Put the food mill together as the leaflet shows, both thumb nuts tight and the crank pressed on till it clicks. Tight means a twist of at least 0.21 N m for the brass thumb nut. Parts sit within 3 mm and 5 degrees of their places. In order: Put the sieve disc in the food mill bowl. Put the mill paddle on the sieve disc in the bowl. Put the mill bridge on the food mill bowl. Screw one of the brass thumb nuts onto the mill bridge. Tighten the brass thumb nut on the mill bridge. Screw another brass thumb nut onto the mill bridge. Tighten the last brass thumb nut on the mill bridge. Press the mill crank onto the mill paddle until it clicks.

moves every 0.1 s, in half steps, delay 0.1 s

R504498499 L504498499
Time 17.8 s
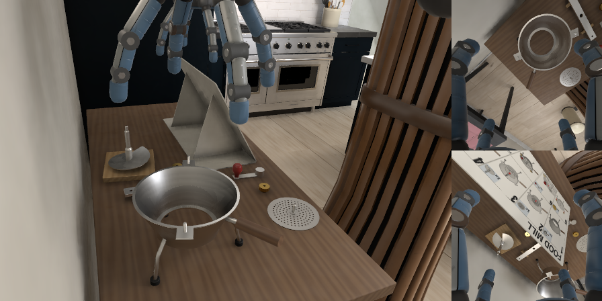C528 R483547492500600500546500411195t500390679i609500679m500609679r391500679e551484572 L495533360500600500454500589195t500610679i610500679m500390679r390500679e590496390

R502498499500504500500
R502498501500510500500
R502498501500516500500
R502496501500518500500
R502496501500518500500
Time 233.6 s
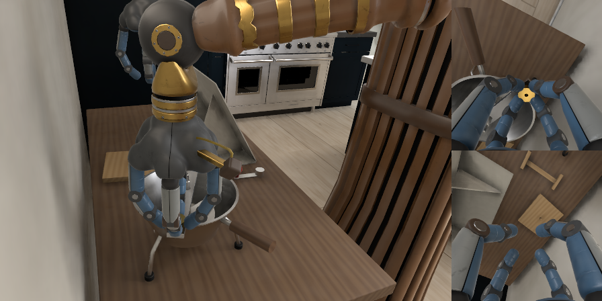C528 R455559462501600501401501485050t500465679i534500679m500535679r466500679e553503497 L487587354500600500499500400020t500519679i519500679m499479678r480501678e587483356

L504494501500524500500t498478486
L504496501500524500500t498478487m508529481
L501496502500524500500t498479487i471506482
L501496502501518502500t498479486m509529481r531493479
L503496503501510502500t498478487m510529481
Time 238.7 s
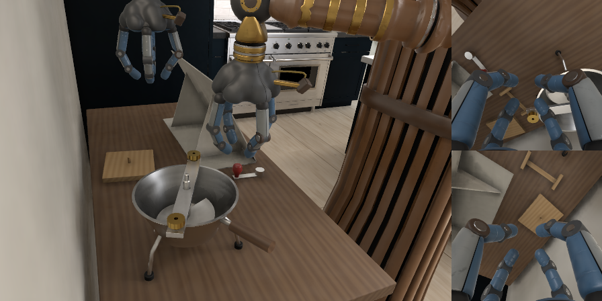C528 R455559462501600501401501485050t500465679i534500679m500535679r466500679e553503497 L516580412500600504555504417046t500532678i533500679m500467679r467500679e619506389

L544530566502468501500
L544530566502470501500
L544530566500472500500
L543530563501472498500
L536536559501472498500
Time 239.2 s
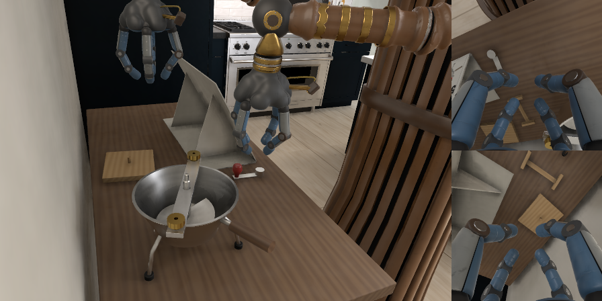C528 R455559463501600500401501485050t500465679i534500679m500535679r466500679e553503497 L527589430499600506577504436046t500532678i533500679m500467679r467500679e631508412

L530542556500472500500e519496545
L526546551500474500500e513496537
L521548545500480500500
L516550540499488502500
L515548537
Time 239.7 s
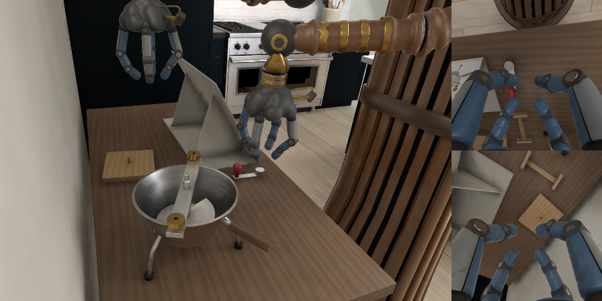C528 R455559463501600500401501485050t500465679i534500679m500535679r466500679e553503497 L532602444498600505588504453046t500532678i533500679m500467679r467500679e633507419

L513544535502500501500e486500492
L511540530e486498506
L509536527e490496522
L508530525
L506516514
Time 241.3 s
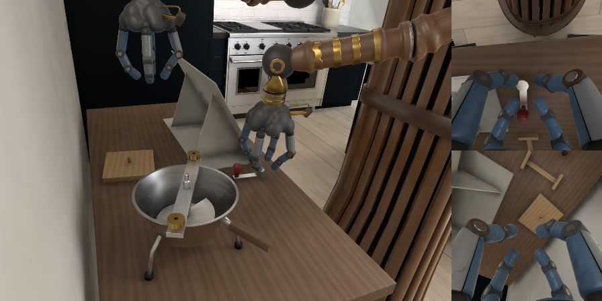C528 R455559463501600500401501485050t500465679i534500679m500535679r466500679e553503497 L534614452498600506588504453046t500532678i533500679m500467679r467500679e630506422

L502504501
L499512504
L498516508
L496518507
L496520505
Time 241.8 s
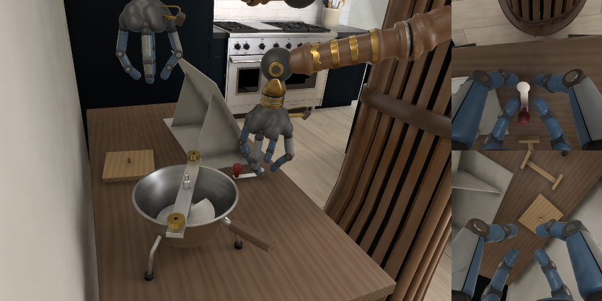C528 R455559463501600500401501485050t500465679i534500679m500535679r466500679e553503497 L533617454499600506588504453046t500532678i533500679m500467679r467500679e628505428

L498522501
L499522502
L502520501
L502510501
L502502501
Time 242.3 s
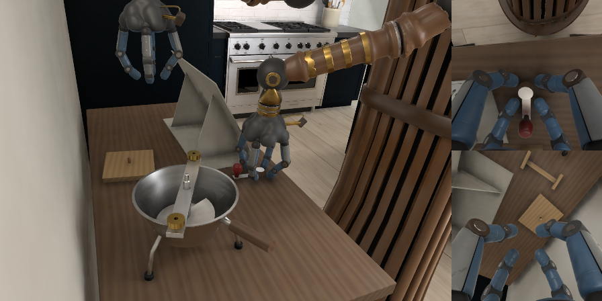C528 R455559463501600501401501485050t500465679i534500679m500535679r466500679e553503497 L532623454499600506588504453046t500532678i533500679m500467679r467500678e624503432

hold
Lt500498500i497500500m500503500r502500500
Lt500496500i495500500m500505500r504500500
Lm500505500
Lt500496501i495500500m500505500r504500501
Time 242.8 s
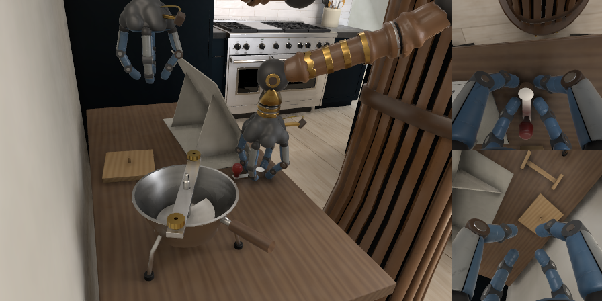C528 R455559463501600500401501485050t500465679i534500679m500535679r466500679e553503497 L532623454498600506588504453038t500529678i529500679m500471679r470500678e624503433

Lt500496501i495500500m500506500r504500501
Lt500496500i495500500m500506500r505500500
Lt500494500i495500500m500506500r506500500
Lt500495500i495500500m500506500r506500500
Lt500495500i494500500m500506500r505500500
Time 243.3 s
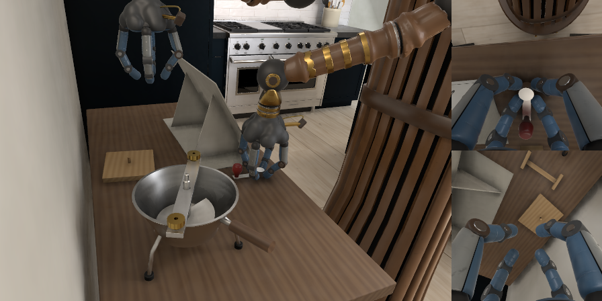C528 R455559463501600500401501485050t500465679i534500679m500535679r466500679e553503497 L532623454498600506588504453024t500522679i523500679m500479680r477500679e624503433

Lt500500499i500500499m500502499r506500499
Lt500501499i500500499r506500500
Lt500495497i492500496m500508496r506500497
Lt500486494i479500490m500520490r516499491
Lt500478489i468500482m500530482r526499482
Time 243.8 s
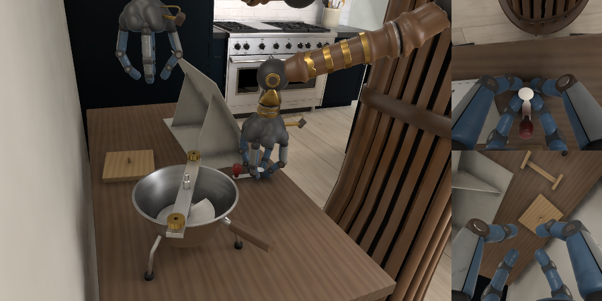C528 R455559462501600500401501485050t500465679i534500679m500535679r466500679e553503497 L532623454498600506588504453021t500521679i522500679m501480679r481501679e624503432

Lt500477487i465500478m499534478r531499479
hold
Li466502478r530497479
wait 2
L505490495
L506480493
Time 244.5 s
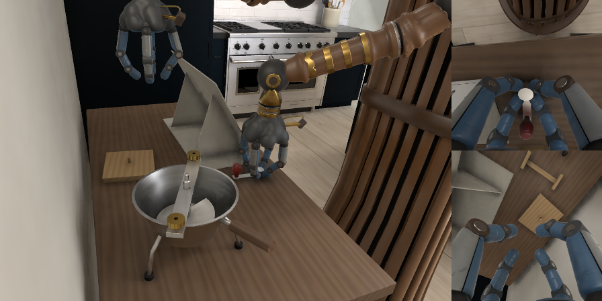C528 R455559463501600500401501485050t500465679i534500679m500535679r466500679e553503497 L532623455498600506588505453019t500519678i521499679m501480680r482502678e625504432

L506474491i467503479r530495480
L506474491
L504482493
hold
hold
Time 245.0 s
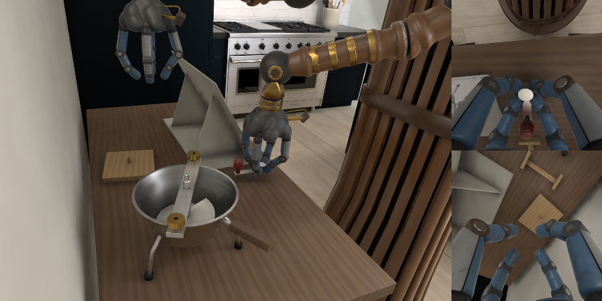C528 R455559462501600501401501485050t500465679i534500679m500535679r466500679e553503497 L533617453498600506588504453019t500519678i521498679m500480680r482502678e628505428

Lt500480488i467504479m499534477r530494479
L504496499
L505486495
L507476489i467504479r530493479e508506469
L506470485
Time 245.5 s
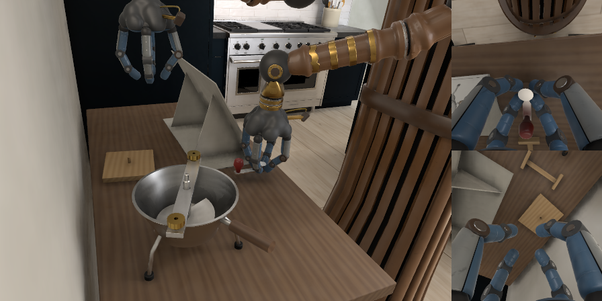C528 R455559463501600500401501485050t500465679i534500679m500535679r466500679e553503497 L533616452498600506588504454019t500519678i521499679m501480680r482502678e629506424

L507468483
L507466483e510506478
L505466483t501480488i467505479r530492479e516502502
L507466483e519500514
L510466480e519498514
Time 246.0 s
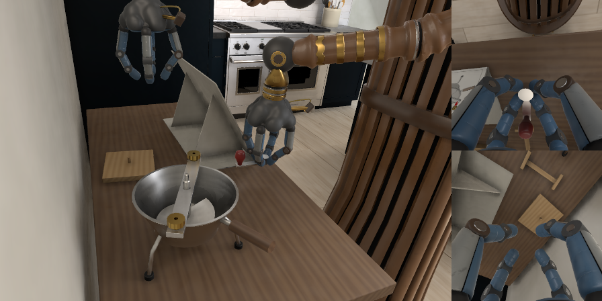C528 R455559462501600501401501485050t500465679i534500679m500535679r466500679e553503497 L534607448498600506588505453019t500519678i521499679m501480680r482501678e633507421

L508466477
L507464475
L504464470
L504466472498502499500t501480488m497535476r530491479
L499466473498512499500
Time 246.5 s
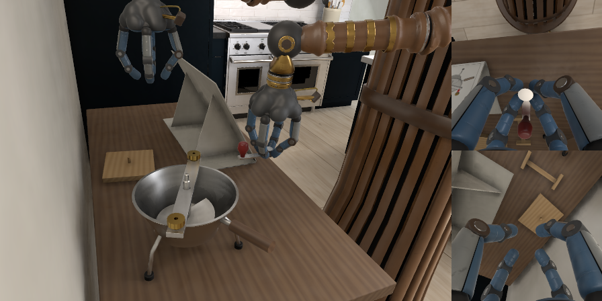C528 R455559463501600500401501485050t500465679i534500679m500535679r466500679e553503497 L535598442498600506588505453019t500519678i521499679m501480680r482501678e638506425

L495468472500524500500
L494468469500530500500
L491466466500532500500
L486468467500532500500
L482470466500532500500t501480488r530490479
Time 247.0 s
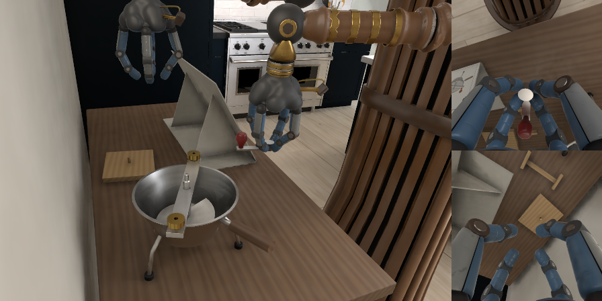C528 R455559463501600500401501485050t500465679i534500679m500535679r466500679e553503497 L533589433500600506574504433019t500519678i521499679m501480680r482501678e636507419

L483470464500532500500t501481488
L485468465500532500500t501481489r530489479
L487466465500532500500t501481489m496535476
L487466465500534500500
L483468464500534500500t501481489
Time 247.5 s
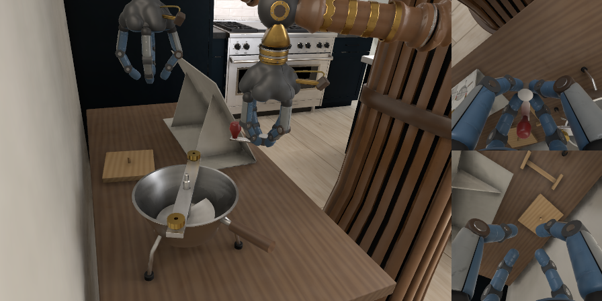C528 R455559462501600501401501485050t500465679i534500679m500535679r466500679e553503497 L528581424501600506550504414019t500519678i521499679m501480680r482500678e631508409

L478474465500532500500t501481489
L476480465500532500500t501481489
L474484466500532500500t501481489
L472486467502532501500t501481489r530489479
L469488469502532501500t502481489m495536475
